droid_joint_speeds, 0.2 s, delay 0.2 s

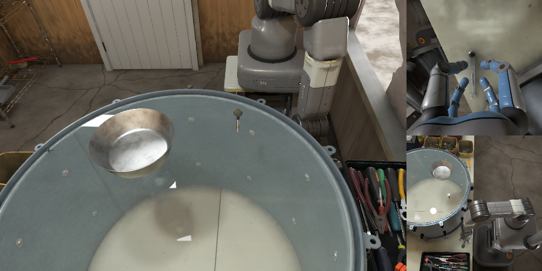R joints -13 63 112 0 4 70, 328 71 37, 0 0 -100, 54 -84 0, 35, tips 0 -24 123, 24 0 123, 0 24 123, -24 0 123. Torso joints 330. Camera 822 -83 751, -68 -13 -72, -11 99 -8

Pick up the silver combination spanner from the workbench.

[0.05, 0.06, -0.02, 0.01, -0.05, -0.06, 0.72, 0.000, 0.000, 0.000, 0.000, 0.000, 0.000, 0.000, 0.000, 0.000, 0.000, 0.000, 0.000, 0.000]
